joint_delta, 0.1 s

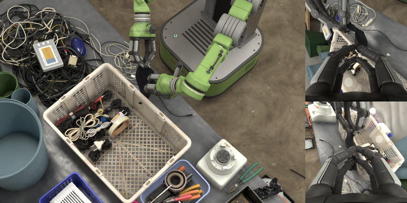R joints -25 -13 72 59 44 -74 57, 595 141 208, 56 65 -52, 83 -37 42, 0, tips 18 -5 147, 18 5 148, -18 7 149, -18 -7 149. L joints 21 25 59 28 100 -142 -8, 630 232 209, 18 -63 -76, -45 63 -63, 0, tips 18 8 148, 18 -7 148, -18 -5 149, -18 5 149. Torso joints 515. Camera 1145 805 1795, -28 -30 -91, -75 66 1

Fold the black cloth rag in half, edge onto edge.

R501505513488502493504500t500516491i500474486m500473486r500527485 L498517487505510490516501t500488495i500515493m500516492r500484492 T498
